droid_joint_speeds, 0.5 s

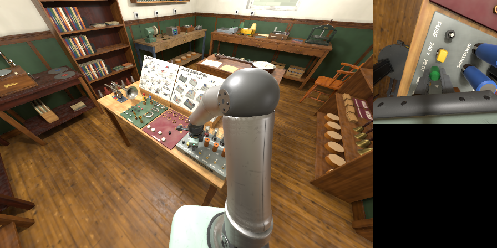R joints -19 24 1 122 -2 33 -62, 437 142 88, 1 -1 -100, 99 -11 1, 21. Torso joints 505. Head 5 46. Camera 13 156 718, 70 6 -72, 8 -100 0

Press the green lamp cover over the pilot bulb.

[0.01, -0.07, 0.01, -0.02, 0.00, 0.09, 0.00, 0.88, 0.000, 0.00, 0.00]
